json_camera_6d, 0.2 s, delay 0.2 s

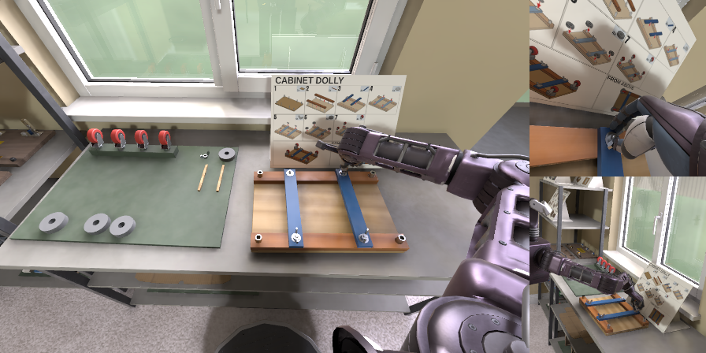R 246 -25 671, -1 65 76, 56 -63 54, 8, tips 5 32 102, 19 52 105, 8 54 105, -8 35 50, -18 34 46. Base. Head -15 49. Camera 558, 0 -66 -76
{"arm": {"position": [0.246, -0.025, 0.671], "rotation": [-0.828, -0.432, 0.359, 0.561, -0.626, 0.542], "gripper": 0.008, "thumb": [0.005, 0.032, 0.102], "index": [0.019, 0.052, 0.105], "middle": [0.008, 0.054, 0.105], "ring": [-0.008, 0.035, 0.050], "little": [-0.018, 0.034, 0.046]}, "base": [0.000, 0.000, 0.000], "head": [-0.261, 0.854]}

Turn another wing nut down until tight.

{"arm": {"position": [0.251, -0.020, 0.672], "rotation": [-0.719, -0.521, 0.460, 0.695, -0.543, 0.471], "gripper": 0.004, "thumb": [0.013, 0.034, 0.102], "index": [0.019, 0.050, 0.104], "middle": [0.005, 0.050, 0.103], "ring": [-0.009, 0.036, 0.049], "little": [-0.018, 0.035, 0.044]}, "base": [0.000, 0.000, 0.000], "head": [-0.259, 0.854]}
